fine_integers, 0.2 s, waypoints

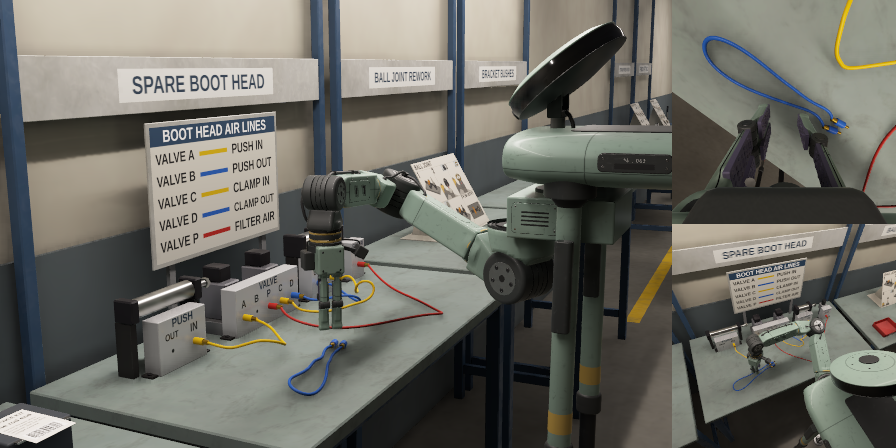R 535 260 106, 0 0 -100, 70 -71 0, 35. Base. Camera -225 1637 576, 46 -87 -18, -88 -47 -2
53533,26040,10619,-29019,-11937,-12,3519,0,0,0

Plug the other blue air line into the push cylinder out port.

54404,24086,10427,-30785,-6125,-34,3520,-1,0,0
